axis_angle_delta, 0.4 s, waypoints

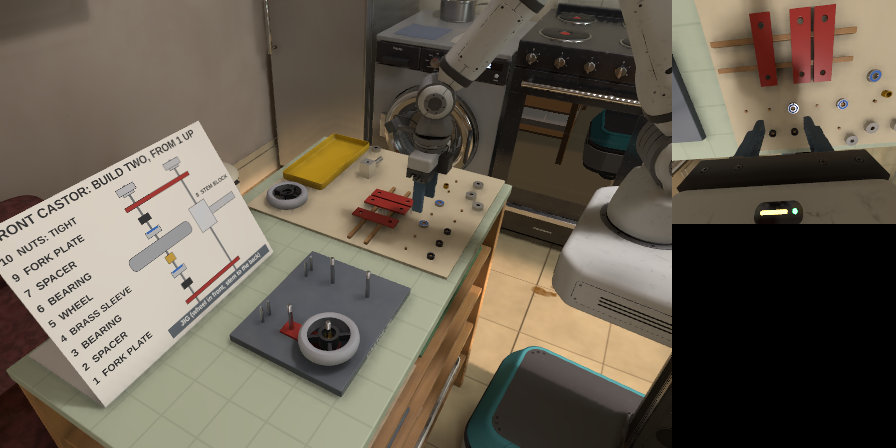R 451 175 889, 0 1 -100, 10 -100 -1, 55. Camera 87 975 1453, 48 -65 -59, -80 -59 -1

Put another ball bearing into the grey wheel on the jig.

position: 1.2 -11.2 -2.4; rotation: -0.94 -0.24 0.25 0.6; gripper: 3.6
